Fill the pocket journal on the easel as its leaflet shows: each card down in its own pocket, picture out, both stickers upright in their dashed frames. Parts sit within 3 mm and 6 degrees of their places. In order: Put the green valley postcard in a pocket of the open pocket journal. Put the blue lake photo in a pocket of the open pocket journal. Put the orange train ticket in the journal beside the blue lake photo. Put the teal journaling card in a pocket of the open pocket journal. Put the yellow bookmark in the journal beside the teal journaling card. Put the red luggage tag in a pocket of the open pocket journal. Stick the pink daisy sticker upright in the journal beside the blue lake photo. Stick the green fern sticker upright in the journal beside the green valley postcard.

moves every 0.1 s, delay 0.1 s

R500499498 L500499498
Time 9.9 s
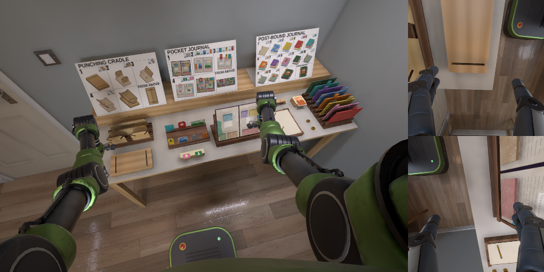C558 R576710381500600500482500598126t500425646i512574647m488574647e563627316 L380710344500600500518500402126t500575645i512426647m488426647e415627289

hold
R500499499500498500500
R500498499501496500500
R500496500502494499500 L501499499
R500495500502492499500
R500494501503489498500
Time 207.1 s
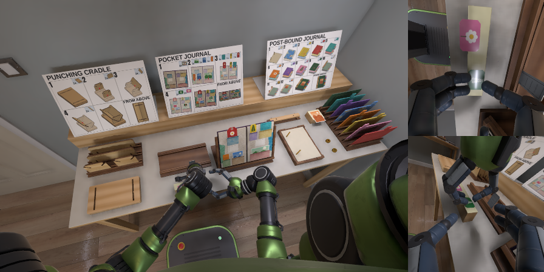C558 R508703316411529535519454587061t500461645i512539647m488539646e547652231 L490708317499600503480497598022t500520629i512481631m488481630e440655231

R494499500490504504500t500505500i500495500m500495500 L500482501492498498500t500504500i500496500m500496500
R493498501488505505500t500505500i500495500m500495500 L500482501492498498500t500510500i500490500m500490500
R491498502487506505500t500505500i500495500m500495500 L499484500493498499500m500492500
R489499503487506505500t500505500i500495500m500495500 L499488499495498499500
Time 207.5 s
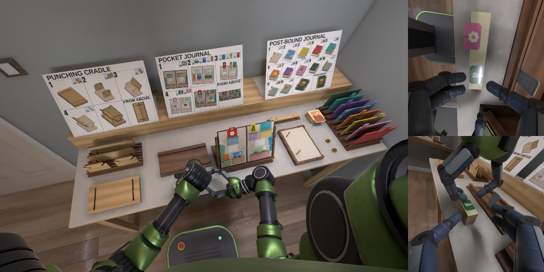C558 R506703317411529536525464590051t500466645i512534647m488534646e548653232 L490703318501600496478505597038t500528629i512473631m488473631e443655234

R488500504487506506500t500505500i500495500m500495500
R487501506487506506500t500505500i500495500m500495500 Lt500501500
R485503508487506506500t500505500i500494500m500495500
R484504510487506506500m500495500
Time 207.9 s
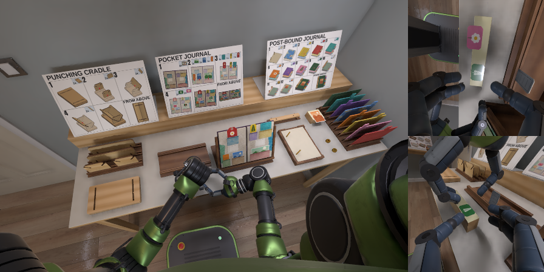C558 R502703318412529538533480592039t500472645i512528647m488528646e550653233 L490700317502600492477508597046t500532629i512469631m488469631e443655235

R484505510488506506500t500503499i500497499m500498500
R485505510490505505500t500501500i500498500m500498500
R487505509493504503500i500499500
R491504505
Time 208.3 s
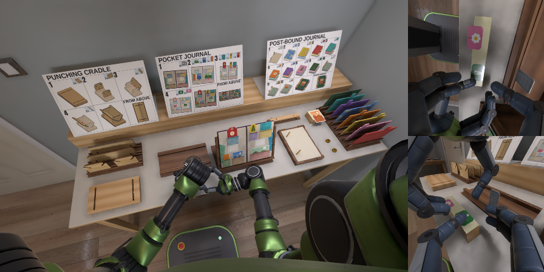C558 R496705323413529540540495592032t500475645i512524647m488524646e551654237 L490700317502600492477508597047t500532629i512469631m488469631e443655235

R495502502498501501500
hold
hold
hold
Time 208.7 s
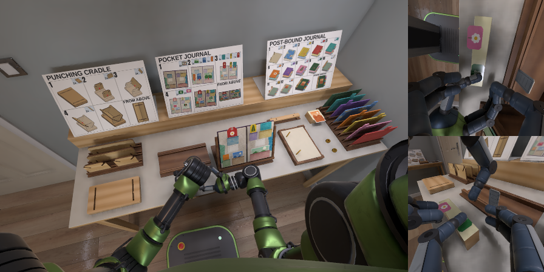C558 R495706323413529540541497591032t500475645i512524647m488524646e551654238 L490700317502600492477508597047t500532629i512469631m488469631e443655235

R499501499
R499503499
R498504499
R498504498
R499504499
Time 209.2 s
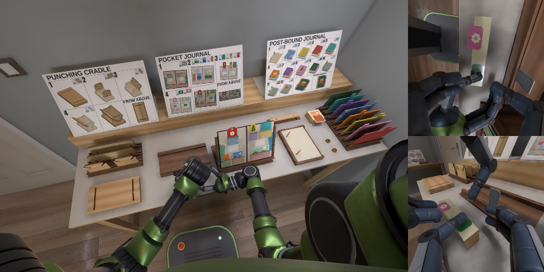C558 R495707323413529540541497591032t500475645i512524647m488524646e551654239 L490700317502600492477508597047t500532629i512469631m488469631e443655235

hold
R500502498
R500502496
R500502495
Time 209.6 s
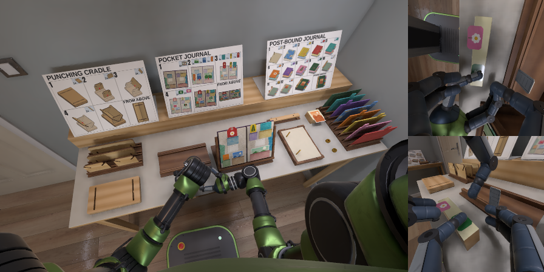C558 R494707323413528540541497591032t500475645i512524647m488524646e551654239 L490700317502600492477508597047t500532629i512469631m488469631e443655235

R500502494
R501501493
R501501493
R502501494t500497501
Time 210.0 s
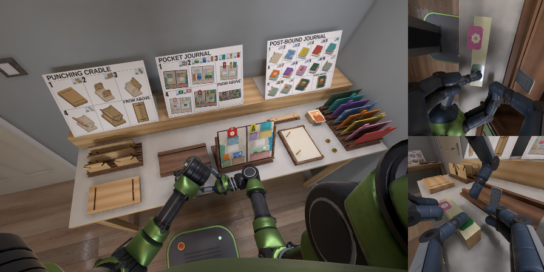C558 R495707322413528540541497591030t500477645i512524647m488524646e552654238 L490701317502600492477508597047t500532629i512469631m488469631e443655235

R502502495
hold
Rt500497500
hold
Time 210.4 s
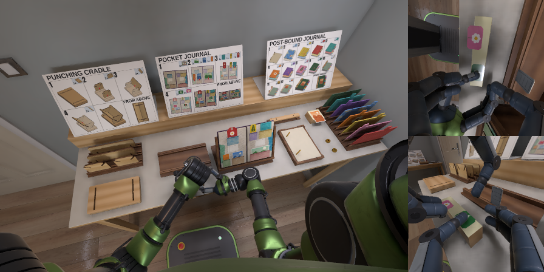C558 R495707322413528540541497591031t500476645i512524647m488524646e551654237 L490701317502600492477508597047t500532629i512469631m488469631e443655235

Rt500496501
Rt500496501
hold
R500500498t500496501
R499498500500500499500
R499496501500501499500t500496501
R499497503500503499500
R499498504500504500500t500500499
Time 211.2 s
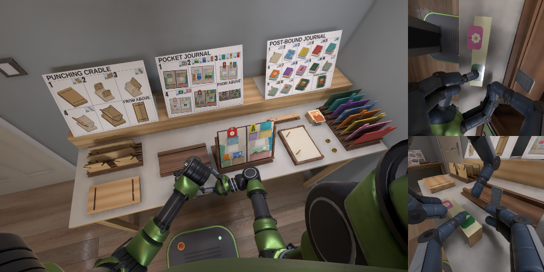C558 R495706322414529541542497591035t500472646i512524647m488524646e551654237 L490700317502600492477508597047t500532629i512469631m488469631e443655235

R498499505500505500500t500502499
R498500505500505500500
R498500505500505500500t500502500
R499500506500505500500
